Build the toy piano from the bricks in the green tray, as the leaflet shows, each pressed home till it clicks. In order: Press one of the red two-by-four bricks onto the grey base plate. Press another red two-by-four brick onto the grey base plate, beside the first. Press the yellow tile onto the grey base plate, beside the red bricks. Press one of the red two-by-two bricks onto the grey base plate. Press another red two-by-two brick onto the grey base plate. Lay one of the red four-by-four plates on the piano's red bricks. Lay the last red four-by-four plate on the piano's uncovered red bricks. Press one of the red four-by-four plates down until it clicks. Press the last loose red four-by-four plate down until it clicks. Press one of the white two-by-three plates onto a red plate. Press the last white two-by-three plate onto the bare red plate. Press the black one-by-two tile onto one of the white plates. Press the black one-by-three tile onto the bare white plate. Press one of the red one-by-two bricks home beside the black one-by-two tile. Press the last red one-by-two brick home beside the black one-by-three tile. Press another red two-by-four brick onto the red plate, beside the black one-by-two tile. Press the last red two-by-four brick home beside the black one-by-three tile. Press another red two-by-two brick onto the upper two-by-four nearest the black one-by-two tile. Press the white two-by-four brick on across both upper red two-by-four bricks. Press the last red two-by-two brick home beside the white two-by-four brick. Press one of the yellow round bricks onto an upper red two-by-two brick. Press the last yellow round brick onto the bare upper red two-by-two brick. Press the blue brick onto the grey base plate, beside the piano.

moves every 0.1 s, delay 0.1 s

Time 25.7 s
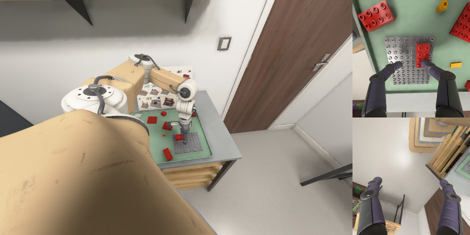C545 R585542223500600500446500584126t500426646i500574647e585475168 L510630345500600500484500599042t500531648i500472647e465540362 E558546

Lt500497498
L500498499
hold
L498498500t500503500i500497500
L487499503e491495500
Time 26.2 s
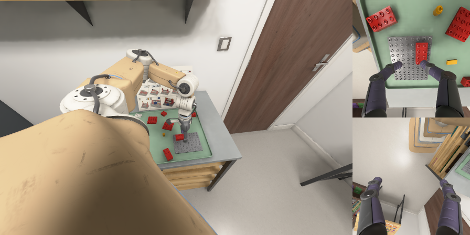C545 R585542223500600500446500584126t500426646i500574647e586475168 L510628345500600500484500599039t500528646i500472647e464539362 E558546

L475500507500499500500i500497500e475492500
L463500510500498500500
L455501513
L452502515500499500500
L452502515500498500500
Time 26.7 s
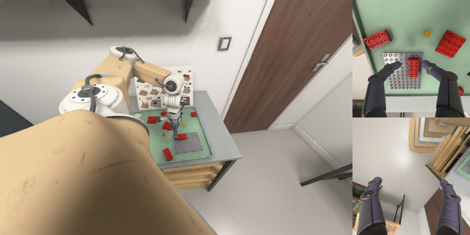C545 R585542223500600500446500584126t500426646i500574647e585475168 L492629351500600499483501598045t500531646i500469647e443536358 E558546

L452502515501498500500
L452502515501498501500
L452502515
L452503515500498500500
L452504515
